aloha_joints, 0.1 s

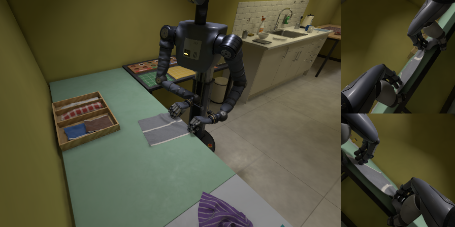R joints 16 4 -100 86 -66 -108 94, 331 37 5, 71 -23 -67, 68 -1 73, 43, tips 13 -2 124, 21 57 126, 4 56 125, -13 57 122, -28 77 110. L joints -35 12 6 106 -62 35 53, 367 198 5, 70 -23 -67, -48 55 -69, 20, tips 17 -23 125, 21 -60 126, 4 -56 125, -12 -56 122, -28 -76 109. Torso joints 757. Base. Camera 1058 568 732, -63 -48 -61, -62 78 2
[-0.614, 0.211, 0.105, 1.857, -1.088, 0.604, 0.921, 0.20, 0.017, -0.023, 0.125, 0.021, -0.060, 0.126, 0.004, -0.056, 0.125, -0.012, -0.056, 0.122, -0.028, -0.076, 0.109, 0.272, 0.075, -1.750, 1.504, -1.151, -1.877, 1.643, 0.45, 0.013, -0.002, 0.124, 0.021, 0.057, 0.126, 0.004, 0.056, 0.125, -0.013, 0.057, 0.122, -0.028, 0.077, 0.110, 0.757, 0.000, 0.000, 0.000]

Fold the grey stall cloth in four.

[-0.606, 0.214, 0.101, 1.855, -1.093, 0.599, 0.924, 0.14, 0.017, -0.027, 0.125, 0.021, -0.056, 0.125, 0.004, -0.056, 0.125, -0.013, -0.056, 0.122, -0.027, -0.076, 0.109, 0.273, 0.076, -1.747, 1.503, -1.144, -1.873, 1.642, 0.44, 0.013, -0.002, 0.124, 0.021, 0.056, 0.125, 0.004, 0.056, 0.125, -0.012, 0.057, 0.122, -0.028, 0.078, 0.110, 0.756, 0.000, 0.000, 0.000]
